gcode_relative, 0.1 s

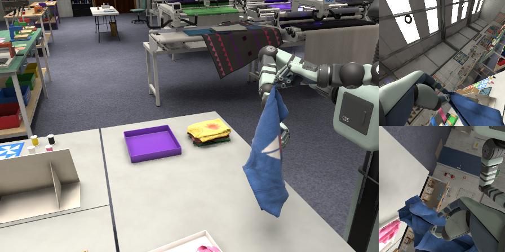R 452 -18 301, 71 46 -53, -51 86 5, 13, tips 13 21 105, 13 57 106, 5 36 62, -8 34 56. L 521 67 577, 59 -45 -67, -54 40 -74, 0, tips 14 -34 103, 15 -46 104, 6 -38 53, -8 -36 47. Base. Camera 1043 870 893, -26 -86 -44, -95 30 -3

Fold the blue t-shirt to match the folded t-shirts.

T1 G91 G1 X0.1 Y1.1 Z0.8 A-0.2 B-0.5 C0.3 S11.7
T2 G91 G1 X0.1 Y0.5 Z0.0
